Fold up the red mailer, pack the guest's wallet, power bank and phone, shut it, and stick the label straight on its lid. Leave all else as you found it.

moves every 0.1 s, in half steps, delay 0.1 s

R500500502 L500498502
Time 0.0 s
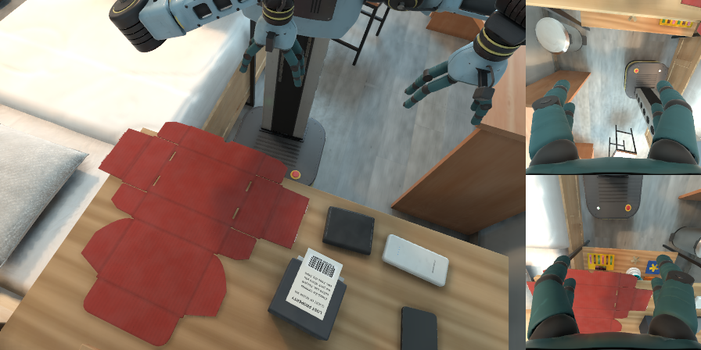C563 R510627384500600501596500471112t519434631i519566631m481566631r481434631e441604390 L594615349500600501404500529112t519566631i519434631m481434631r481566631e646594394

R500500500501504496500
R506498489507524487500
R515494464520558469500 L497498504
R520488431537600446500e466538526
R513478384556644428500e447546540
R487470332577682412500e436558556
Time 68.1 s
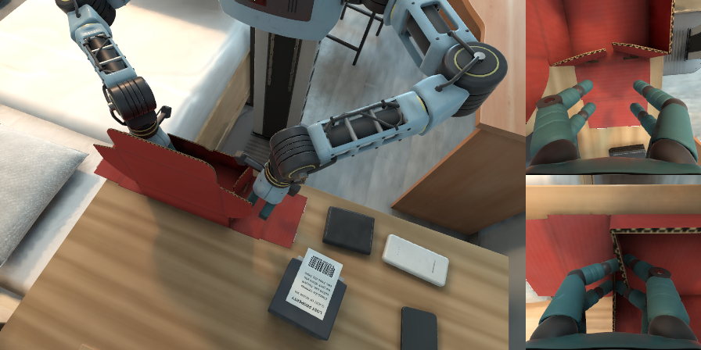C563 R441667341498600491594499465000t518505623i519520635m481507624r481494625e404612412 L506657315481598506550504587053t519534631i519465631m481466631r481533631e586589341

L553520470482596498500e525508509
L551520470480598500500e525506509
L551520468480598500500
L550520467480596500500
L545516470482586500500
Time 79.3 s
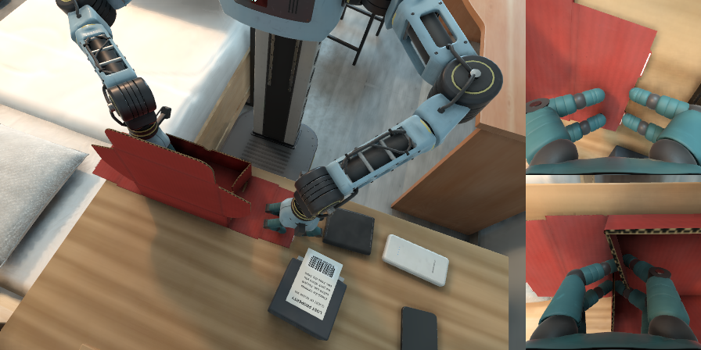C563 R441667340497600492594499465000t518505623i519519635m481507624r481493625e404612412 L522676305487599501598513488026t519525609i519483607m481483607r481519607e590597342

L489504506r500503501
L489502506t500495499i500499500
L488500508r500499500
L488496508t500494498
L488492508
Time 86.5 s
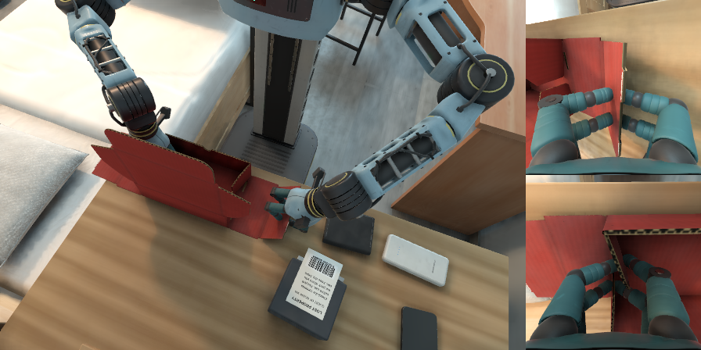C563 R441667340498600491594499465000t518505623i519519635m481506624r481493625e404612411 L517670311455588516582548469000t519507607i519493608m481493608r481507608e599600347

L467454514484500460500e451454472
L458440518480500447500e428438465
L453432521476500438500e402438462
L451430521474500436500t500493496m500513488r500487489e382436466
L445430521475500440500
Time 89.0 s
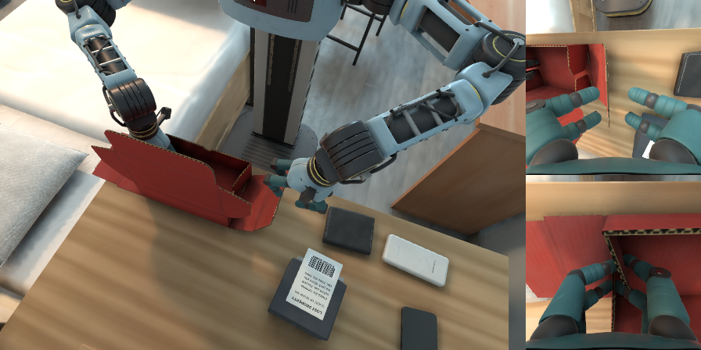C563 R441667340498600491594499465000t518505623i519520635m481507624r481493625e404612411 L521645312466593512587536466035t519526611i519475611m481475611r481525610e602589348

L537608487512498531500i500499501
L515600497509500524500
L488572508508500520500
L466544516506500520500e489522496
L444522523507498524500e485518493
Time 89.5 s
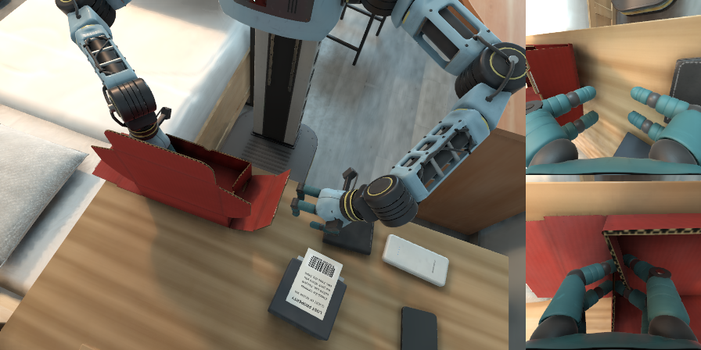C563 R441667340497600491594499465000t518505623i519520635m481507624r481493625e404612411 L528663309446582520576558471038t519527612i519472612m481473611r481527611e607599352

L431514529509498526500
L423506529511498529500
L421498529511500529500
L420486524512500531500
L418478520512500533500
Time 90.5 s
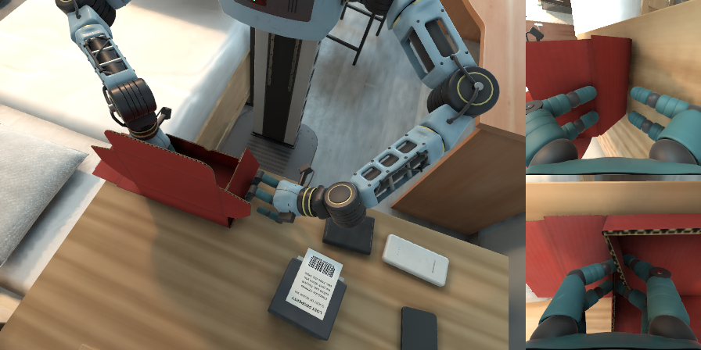C563 R441667340497600491594499465000t518505623i519520635m481507624r481493625e404612411 L498661318421554529551584481038t519527612i519473612m481473611r481527611e597608348

L444480525489500473500
L462496519486500460500
L473510511482500449500e445436468
L483522505477500440500m500498501
L485530505473500431500
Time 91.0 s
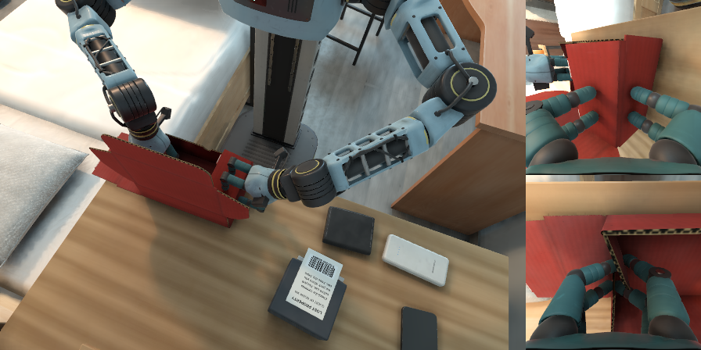C563 R441667340497600491594499465000t518505623i519520635m481507624r481493625e404612411 L488658322432569525565572476038t519527612i519473612m481473611r481527611e590601343

L487536503470500425500r500501501
L491540502469500420500m500499501
L494542501470500418500m500499501
L496538499471500423500t500501501r500501501e359462502
L496526499477500444500
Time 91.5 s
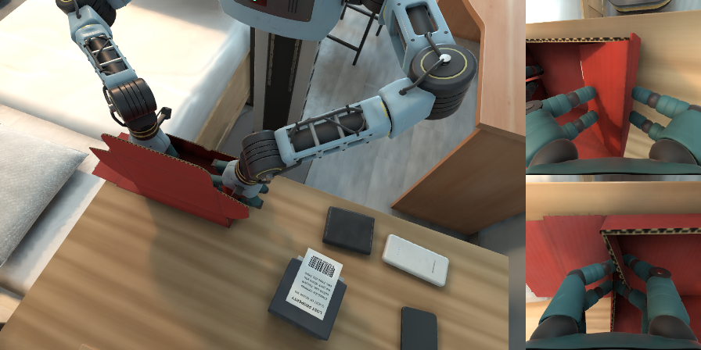C563 R441667340497600491594499465000t518505623i519520635m481507624r481493625e404612411 L488665323475596509590527466039t519527612i519472612m481472612r481528612e570588338

hold
L500506500493500486500
L500504500t500498499i500503499m500502499r500497499
Lt500496498i500506498m500506498r500494498
Lt500495498i500507497m500507497r500492497
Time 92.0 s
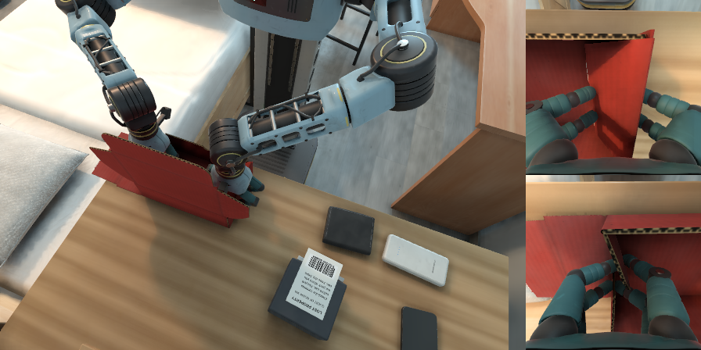C563 R441667340498600491594499465000t518505623i519520635m481507624r481493625e404612411 L488668322499600499594501465040t519528613i519473612m481472612r481529613e557585339

Li500506498m500506498
L500502500t500493497i500507497m500507497r500489495
L505504497t500489495i500512494m500512494r500483491
L509508496t500486493i500515491m500515492r500479488
L511514496t500489494i500512493m500512494
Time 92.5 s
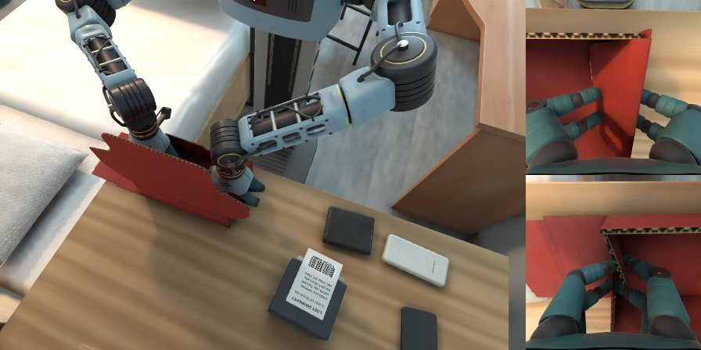C563 R441667340497600491594499465000t518505623i519520635m481507624r481493625e404612411 L489668322499600499594500465028t519524610i519480609m481480609r481524611e558585339

L511516498t500487491i500513492m500513492r500481486
L509518498t500489493r500484488
L509520498r500486490
L506520499t500493496i500511494r500488493
L504520499t500495497i500510495m500509494r500491495
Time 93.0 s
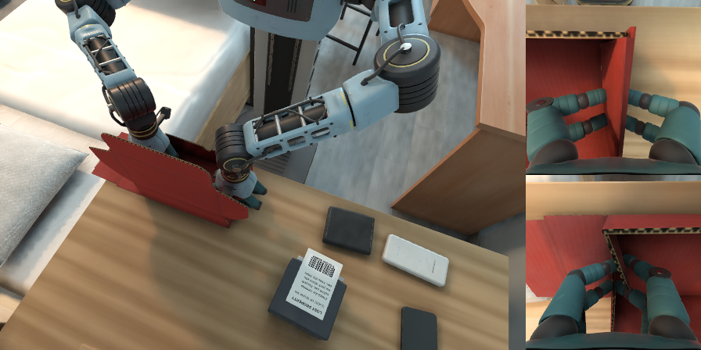C563 R441667340498600491594499465000t518505623i519520635m481507624r481493625e404612411 L491670321499600499594501465012t519514606i519487606m481487606r481514605e559586339

Lt500496497i500508496m500507495r500493497
Lt500497498i500506497m500506497r500494498
Lm500506496
Lt500498498
Lm500505496r500495498
L502518500m500505497
R502510502 L502522500
R502506502 L504526501i500506497m500506497r500494498
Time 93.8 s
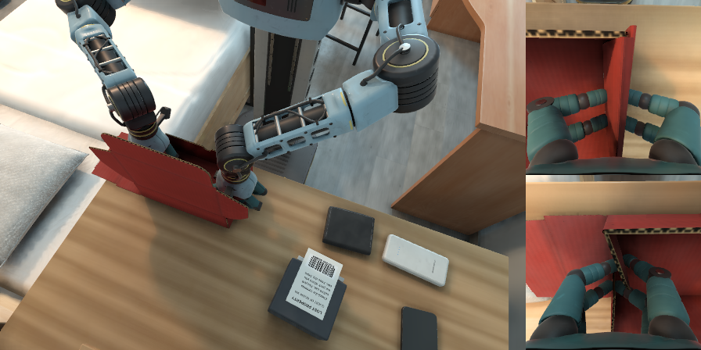C563 R440667340498600491594499465000t518505623i519520635m481507624r481493625e404612411 L491671321499600499594500465011t519515606i519488605m481487605r481514604e559586339

R500504502 L504532499t500496497m500506497r500493498
R500500502 L504534499i500506498
L504536499r500493497
L504536499i500504500
R502500502 L504536501m500503500
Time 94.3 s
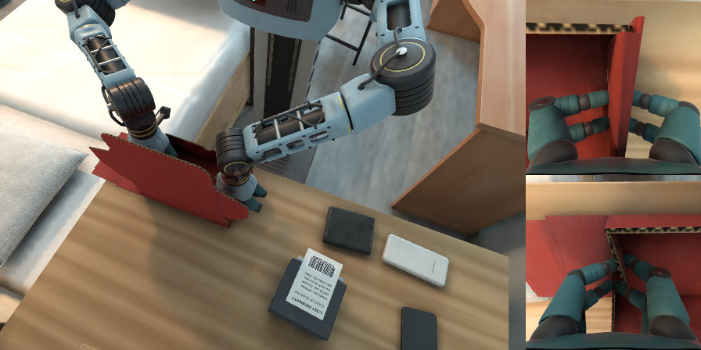C563 R440667340497600492594499465000t518505623i519520635m481507624r481493625e404612411 L491673320499600499594500465008t519515606i519490602m481490602r481514604e559588339

L504534501r500494499
Li500503501
Lt500497498m500502501
Li500502501
Lt500498498m500501501r500495499
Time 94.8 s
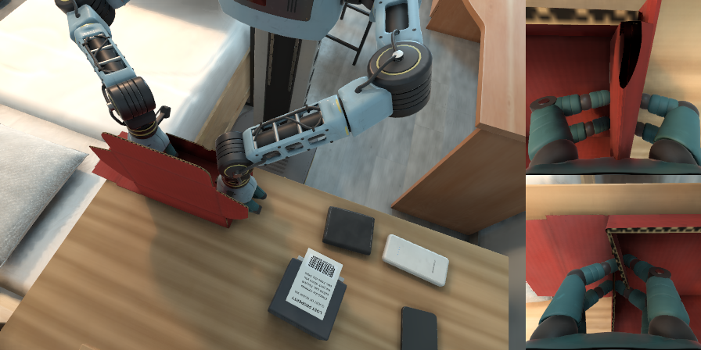C563 R440667341497600492594500465000t518505623i519520635m481507624r481493625e404612411 L491675320499600498594500465007t519514606i519491602m481490602r481513603e558589339

Li500501501m500501501
Lr500496500
Rt500503498i500492498m500494497r500507497 Lt500498499m500500501
Rt500501500i500499500m500499500r500501500
Rt500498500i500502500m500502500r500498500
Rt500496500i500504499m500504500r500496500 Li500501500r500496499
Rt500485503i500511497m500511502r500489502 Lt500499499
Rt501476506i500507497m500517505r500483504
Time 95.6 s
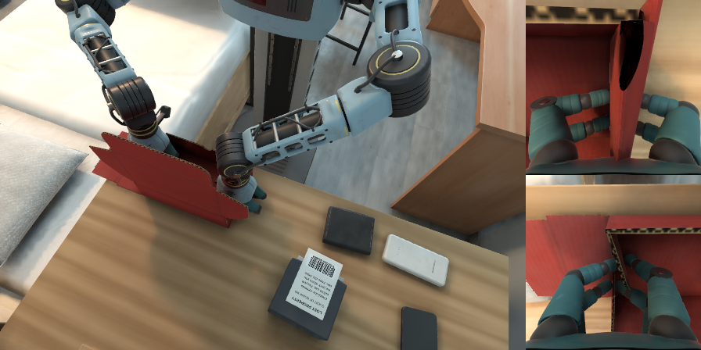C563 R440667341497600492594500465005t518502624i519523635m481510625r481490625e404612411 L491676320500600498594500465008t519514606i519490604m481490604r481514605e558589339

Rt501478506i500502497m500513505r500484504 L504524503
Rt501487504i500497498m500506504r500489503
Rt500495502i500496499r500494502
Ri500496499m500501501r500499501 Lt500495499i500504500m500504500r500493499
Rt500504499i500491497m500495499r500506499 L504520503
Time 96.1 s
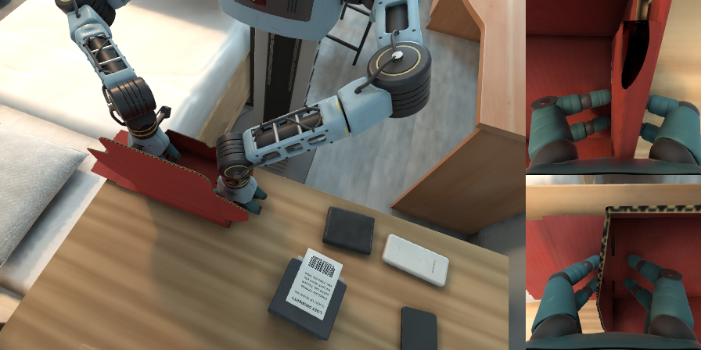C563 R440667341497600492594500465031t519478631i519525632m481523630r481473630e404612411 L492676320500600498594500465007t519515606i519491604m481490604r481513604e558589339

Rt500499501i500498500m500500501r500504501 L502514502
Rt500500501i500499500r500500501 L502508502t500498499i500501500m500501500r500496499
Rt500502499i500496499m500495499r500504499 L502504502t500499500i500499501m500499501r500498501
Rt500505498i500492498m500492498r500507498 L502506502i500498502m500498502r500499501
Rt500503499i500495499m500494499r500505499 L501512504t500500501i500498502m500497502r500500501
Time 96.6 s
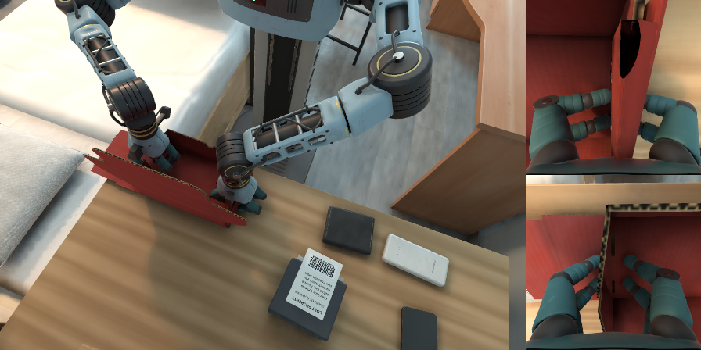C563 R440667340497600492594500465024t519479631i519520630m481520631r481477630e404612411 L492676320500600499594500465006t519513607i519491605m481491605r481513606e558589339

Rt500500501i500499500m500499500r500501500 L499520504i500498502r500500501
Rt500498501i500503501m500503501 L499526504t500501500i500498501m500497501
Ri500504501 L499528504i500498501m500498501r500500501
Rt500498500m500504501r500498501 L501528504
Ri500503501 Lt500498500i500501500m500501500r500498500
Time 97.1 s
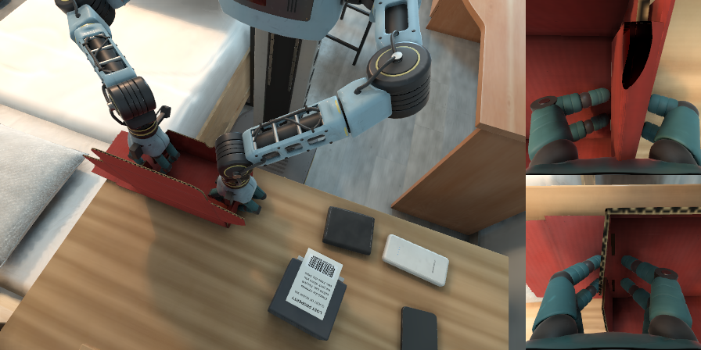C563 R440667341497600492594500465023t519480631i519519630m481519630r481479630e404612411 L491676320500600499594500465011t519515608i519489607m481487607r481515608e558589339

L504528503t500497499i500503499m500503499r500495498
Rt500499500r500499500 Lt500496498i500503498m500504498r500494497
Rm500501500 Li500503498
Ri500501500r500499500 L504526503t500497499i500502499r500496498
Rm500501500 L502516502t500499500i500501500m500499500r500499499
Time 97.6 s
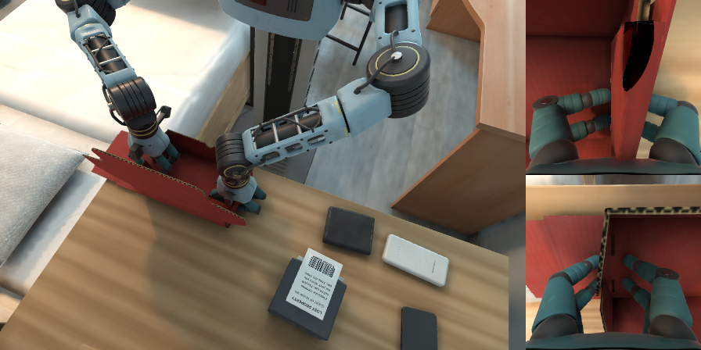C563 R440667341497600492594500465027t519478631i519521631m481521631r481477631e404612411 L491676320500600499594500465008t519514608i519490606m481490606r481514608e558590339

Ri500501500 L502504502t500501500i500498500m500498500r500501500e502496498
L501498504t500502500i500498500r500501500e500494500
L501498504t500501500m500498501r500501500e498494500
L501498504
L504498503
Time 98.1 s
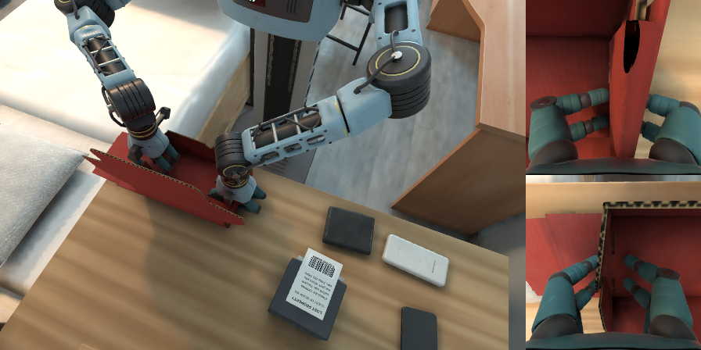C563 R440667340497600492594500465028t519478631i519522631m481522631r481477631e404612411 L491676320500600499594500465012t519517608i519488607m481488607r481516608e558588339

Lr500499499
Lt500499499
Li500501500
Lm500500499
Lr500498499
hold
L504500503t500499499
hold
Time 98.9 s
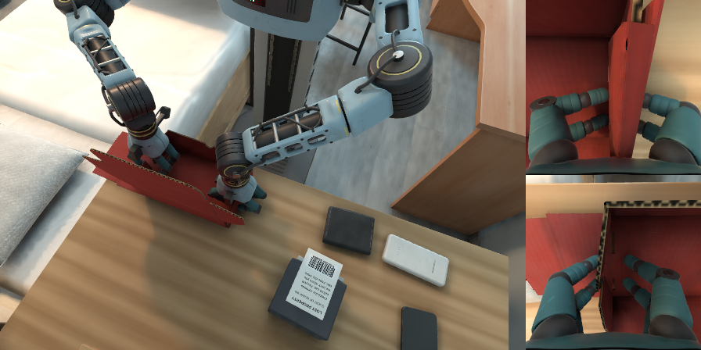C563 R440667340497600492594500465028t519478631i519522631m481522631r481477631e404612412 L491675321500600499594500465012t519516608i519488607m481487607r481516608e558588339

Li500502499
hold
Lt500499500
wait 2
L504502501i500501501m500500502
L504506501t500498499i500503499m500503500r500495498
L504512501t500496498i500506497m500506498r500492496
L504518503i500506496r500493496
